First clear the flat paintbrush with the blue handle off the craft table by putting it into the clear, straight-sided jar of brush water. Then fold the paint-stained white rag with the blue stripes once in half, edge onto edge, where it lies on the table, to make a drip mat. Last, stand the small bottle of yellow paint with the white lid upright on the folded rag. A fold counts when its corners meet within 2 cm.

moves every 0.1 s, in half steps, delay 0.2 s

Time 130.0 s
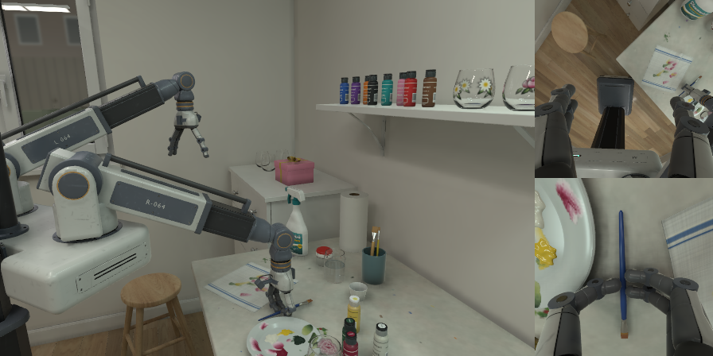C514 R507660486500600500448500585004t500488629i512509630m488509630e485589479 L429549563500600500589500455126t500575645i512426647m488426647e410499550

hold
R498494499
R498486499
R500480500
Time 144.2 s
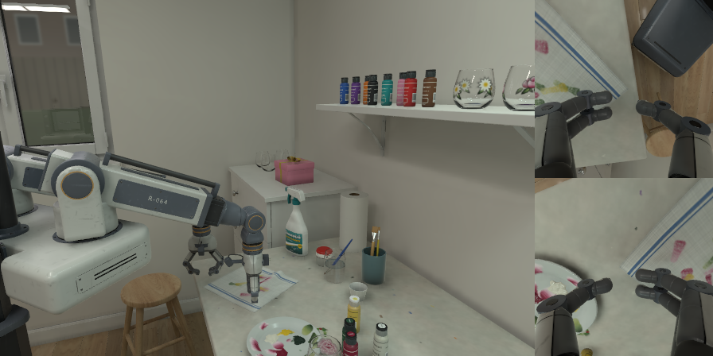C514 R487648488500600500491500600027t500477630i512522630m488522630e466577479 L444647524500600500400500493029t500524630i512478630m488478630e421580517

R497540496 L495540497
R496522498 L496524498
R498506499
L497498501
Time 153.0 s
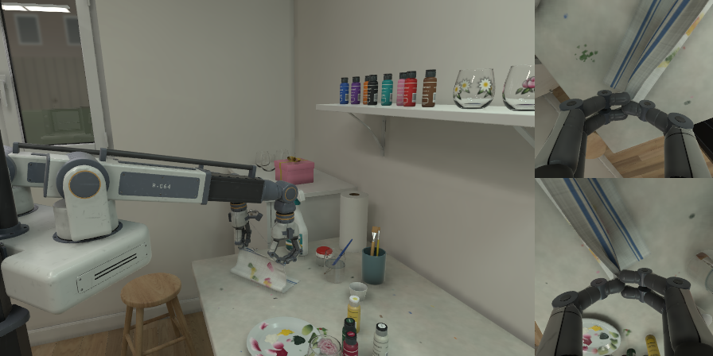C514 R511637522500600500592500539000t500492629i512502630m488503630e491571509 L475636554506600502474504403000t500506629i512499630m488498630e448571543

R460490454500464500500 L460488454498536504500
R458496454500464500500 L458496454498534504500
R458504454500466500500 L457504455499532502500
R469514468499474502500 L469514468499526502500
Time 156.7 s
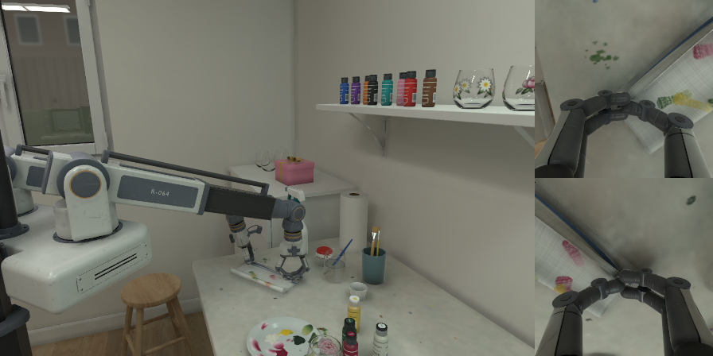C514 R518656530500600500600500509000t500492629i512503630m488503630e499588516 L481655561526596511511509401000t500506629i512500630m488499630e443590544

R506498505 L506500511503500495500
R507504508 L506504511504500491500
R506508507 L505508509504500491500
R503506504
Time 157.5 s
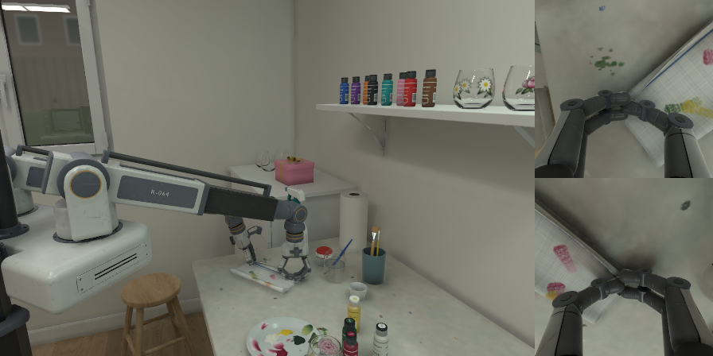C514 R520658531500600500600500509000t500492629i512503630m488503630e501589518 L483657564531594514511511401000t500506629i512500630m488499630e442592545

Rt500502498i500501499m500501499 L497498501t500498497i500498499m500500498
R503496499t500492500i500511501m500511501 L498498504t500509499i500487500m500488500
R507496499t500485501i500518501m500518501 L498498510t500516502i500481501m500481501
R513496501t500485502i500517501m500517501 L497496512t500517502i500480502m500482501
R515494501t500491501 L497494516t500510501
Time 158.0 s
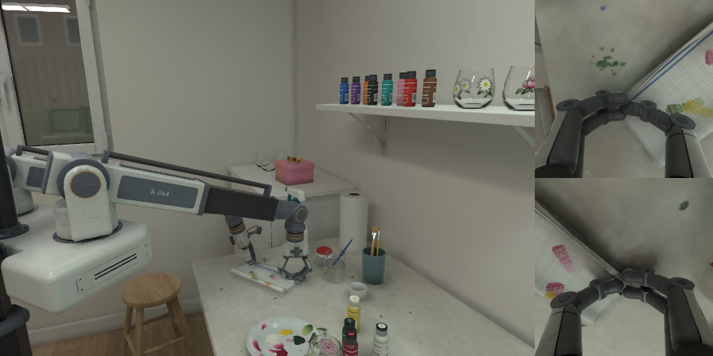C514 R521658531500600500600500509002t500489629i512508630m488508630e501589518 L483657565531594514511511401000t500510628i512494629m488493630e442592545

R517490501 L496490518i500494500
R515476501t500499499 L496474518
R513460501 L498458514m500499500
R512452499 L496452514
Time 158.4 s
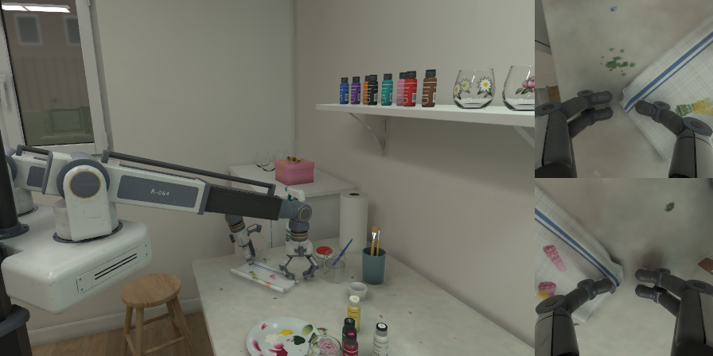C514 R525657532500600500600500509028t500477630i512522631m488522631e504589518 L482656568531594514511511401028t500523630i512478631m488479630e442592548

R511454501 L497456512
R506470501 L497470507
L499486502
L498496499
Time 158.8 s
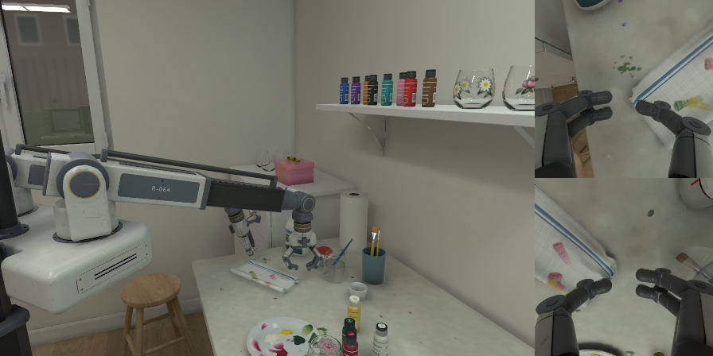C514 R527648532500600500600500509028t500477629i512522631m488522631e507582518 L482647571531594514511511401028t500523630i512478630m488478630e441585551

R498496499
L498498499503502499500
L498504499506506496500
L496510498511512494500
L496514500514518493500
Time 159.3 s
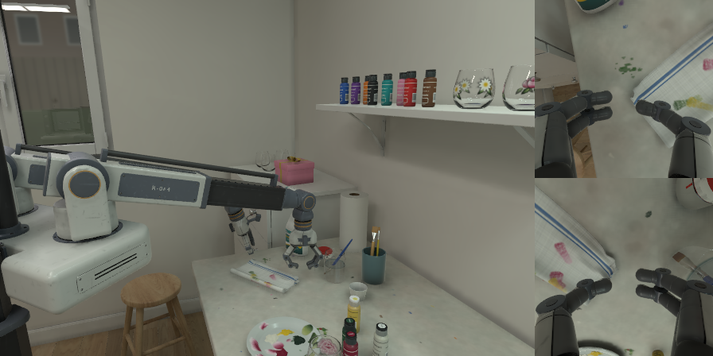C514 R527648532500600500600500509028t500476629i512522631m488522631e507581519 L482647571531594514511511401028t500523630i512478630m488478630e441584551

L496516500514520493500
L498516504511516494500
L500518504508510497500
L502518505504504497500
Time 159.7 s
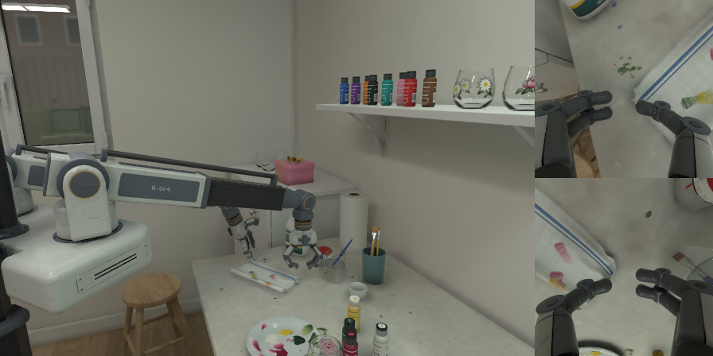C514 R527648532500600500600500509028t500476629i512522631m488522631e507581519 L482650571537591519501520402028t500523630i512478630m488478630e438588549

L504518506
L504518506
L504518506
L501516503
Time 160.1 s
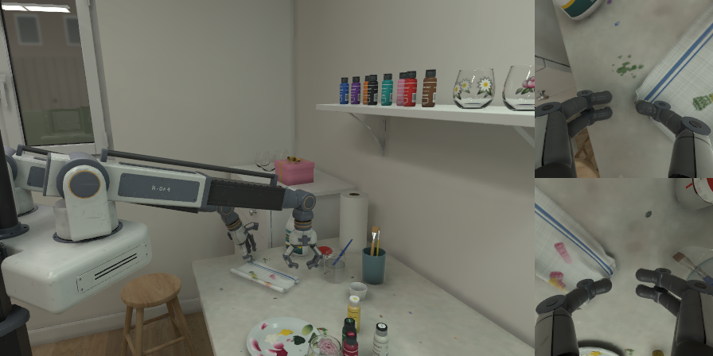C514 R527648532500600500600500509028t500476629i512522631m488522631e507581519 L483654572539590520497523403028t500523630i512478630m488478630e437592549

L500514500
L498508499
hold
hold
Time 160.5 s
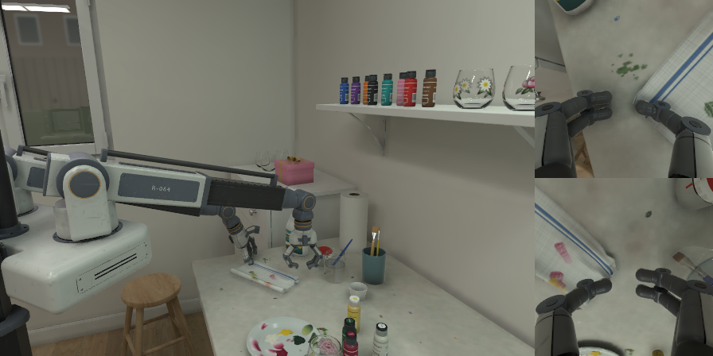C514 R527648532500600500600500509028t500476629i512522631m488522631e507581519 L483657573539590520497523403028t500523629i512478630m488478630e438595550

L497492501
L496478503
L488468507t500501501
L480464510
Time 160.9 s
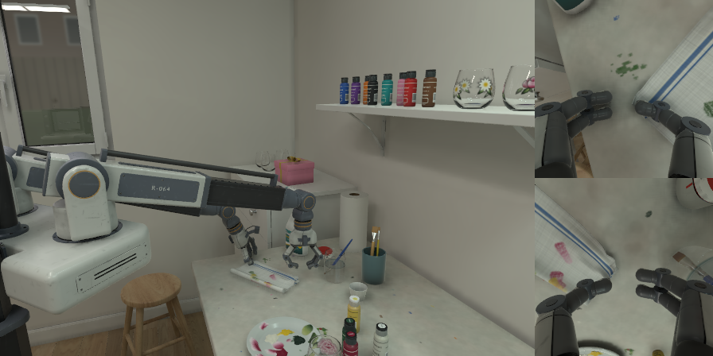C514 R527648532500600500600500509028t500476629i512522631m488522631e507581519 L483657573539590519497522403027t500523629i512478630m488478630e438595550

L471464515
L468464516
L477476511
hold
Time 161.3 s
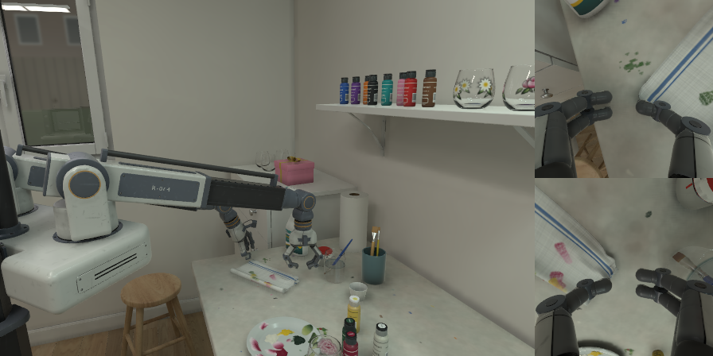C514 R527648532500600500600500509028t500476629i512522631m488522631e507581519 L480651575539590520497523403028t500523630i512478630m488478630e435590552

hold
Lt500500499
L497496496499502502500
L494496484499508506500
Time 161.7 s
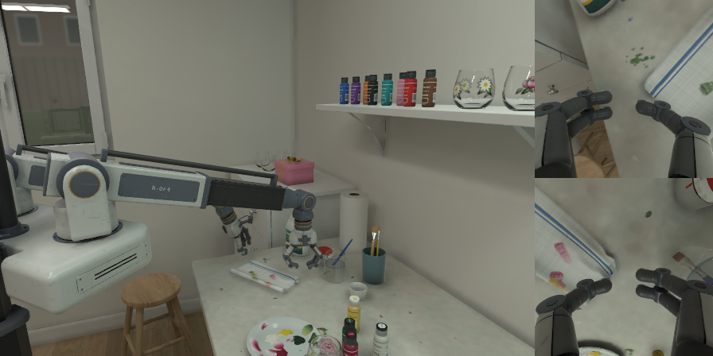C514 R527648532500600500600500509028t500476629i512522631m488522631e507581519 L477649577539590520497523403028t500523630i512478630m488478630e432587553

L492496470499516513500
L488496455498524519500
L488496446496530522500
L485496442495532524500
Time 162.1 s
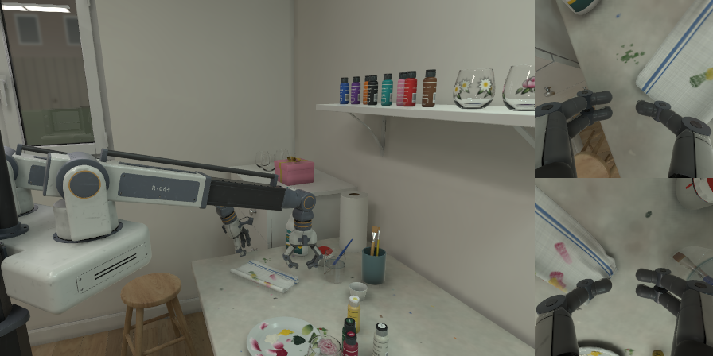C514 R527648532500600500600500509028t500476629i512522631m488522631e507581519 L476649573535592517488522403028t500523629i512478630m488478630e433586551

L487496443495532524500
L487496443495532524500
L487498443495532524500
L486498440495532524500
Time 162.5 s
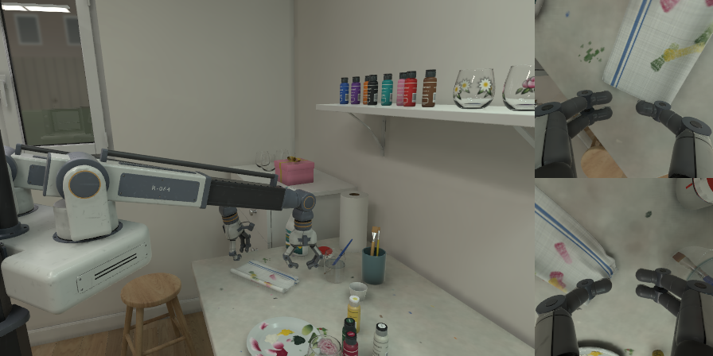C514 R527648532500600500600500509028t500476629i512522631m488522631e507581519 L473649561522597507463515408028t500523629i512478630m488478630e438584546

L487496443495530524500
L490496451497526521500
L491496463497520516500
L492498479498512510500
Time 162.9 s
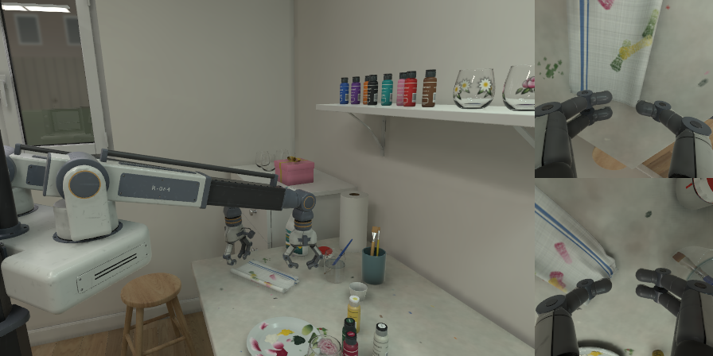C514 R527648532500600500600500509028t500476629i512522631m488522631e507581519 L471649549506600501442504419028t500523629i512478630m488478630e444582540

hold
L498498499
hold
L498498499
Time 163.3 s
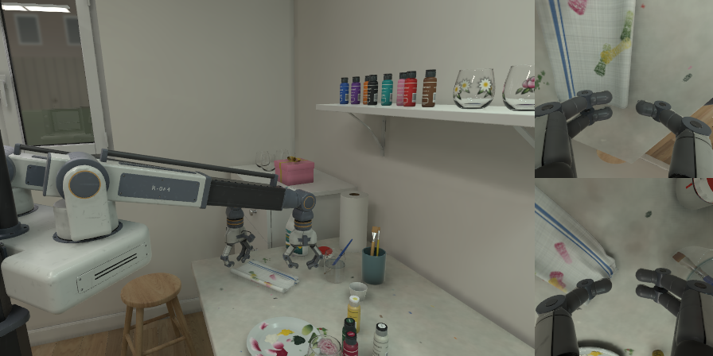C514 R527648532500600500600500509028t500476629i512522631m488522631e507581519 L470649545500600500436500423028t500523629i512478630m488478630e447582536

L498512499
L498528499
L498538499
L498536499
L498522499
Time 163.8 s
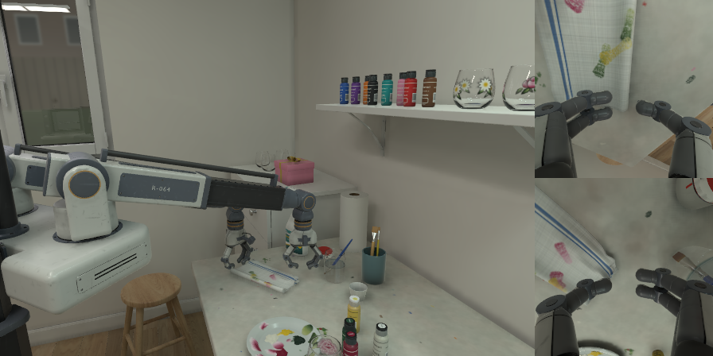C514 R527648532500600500600500509028t500476629i512522631m488522631e507581519 L470652545500600500436500423028t500523629i512478630m488478630e447585536

hold
hold
hold
L496498498t500495500i500505500m500505500
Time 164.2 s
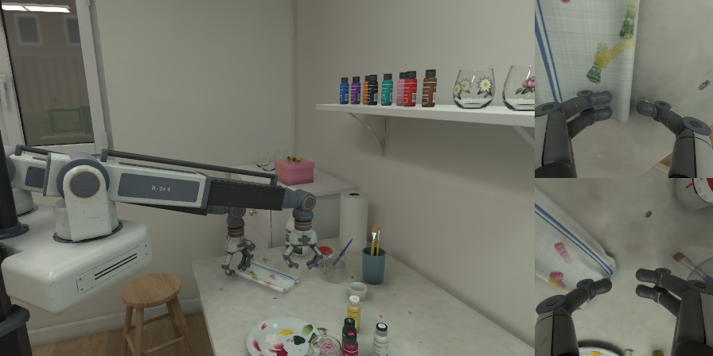C514 R527648532500600500600500509028t500476629i512522631m488522631e507581519 L470657545500600500436500423028t500523629i512478630m488478630e447590536

L494498495
L493496492i500505500m500505500
L493496492t500497500i500505500m500505500
L493496492i500505500m500505500
L492498494t500497500i500505500m500505500
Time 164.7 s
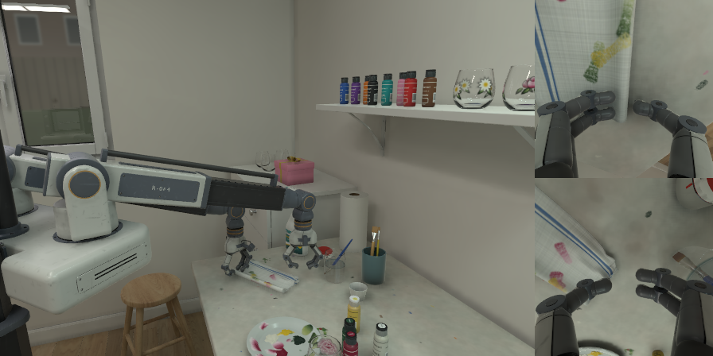C514 R527648532500600500600500509028t500476629i512522631m488522631e507581519 L469657544500600500436500423019t500519629i512482630m488483630e447590536

L494498495t500497500i500505500m500505500
Lt500496500i500505500m500505500
L497496496t500496500i500505500m500505500
Lt500496500i500505500m500505500
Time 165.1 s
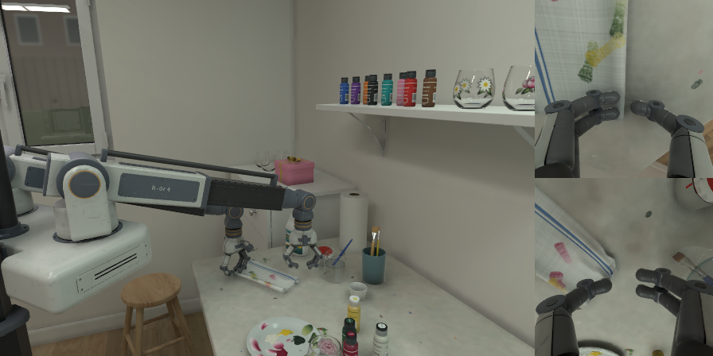C514 R527648532500600500600500509028t500476629i512522631m488522631e507581519 L468657543500600500436500423011t500516629i512488631m488488631e446589535

Lt500496500i500505500m500505500
Lt500496500i500505500m500505500
Lt500496500i500505500m500505500
Lt500495500i500505500m500504500
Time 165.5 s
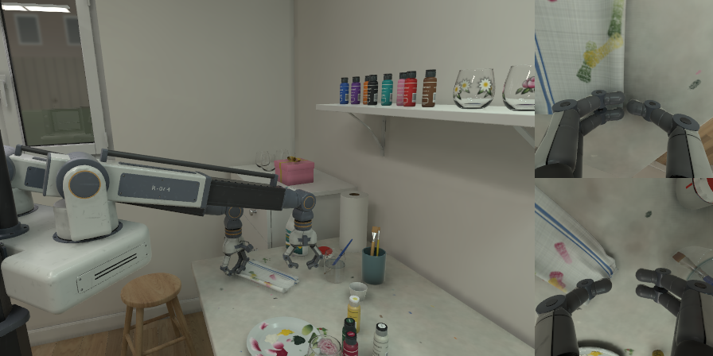C514 R527648532500600500600500509028t500476629i512522631m488522631e507581519 L468657543500600500436500423000t500511630i512494631m488494631e445589534

Lt500495500m500503500
Lt500495500
Lt500495499
Lt500498498m500502498
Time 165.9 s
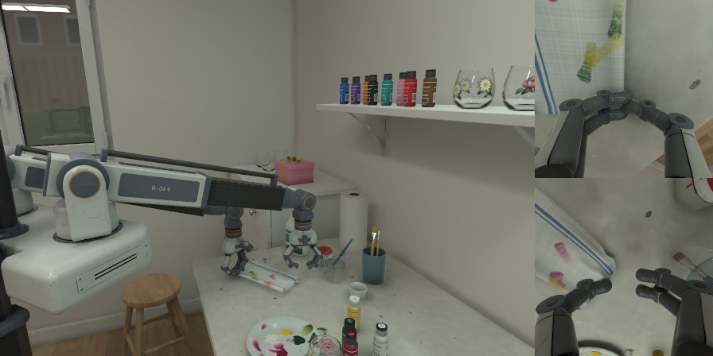C514 R527648532500600500600500509028t500476629i512522631m488522631e507581519 L468657543500600500436500423000t500506631i512498632m488498632e445589534

Lt500496496i500504497m500505497
Lt500494495i500506496m500506496
Lt500493495i500507496m500507496
hold
Lt500494496
Li500505497
Lm500505497
L501490503501500498500
L506474507
L516470518503500493500
L529480532504500486500
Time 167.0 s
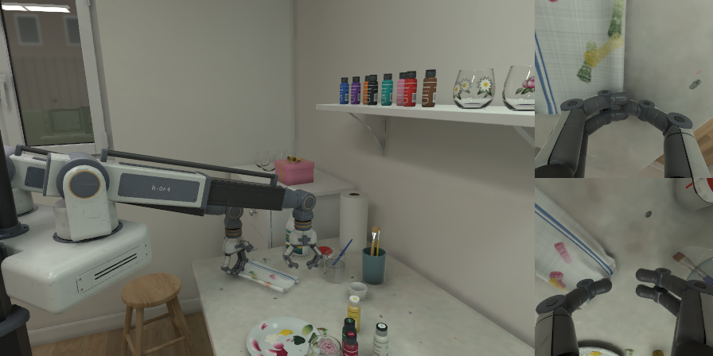C514 R527648532500600500600500509028t500476629i512522631m488522631e507581519 L468657543500600500436500423000t500505630i512500631m488499631e445589534

L540494541507500481500
L543500545508500479500t500499500i500496500m500497500
L537510539509500480500t500499500
L523520526508500484500t500500499m500497500
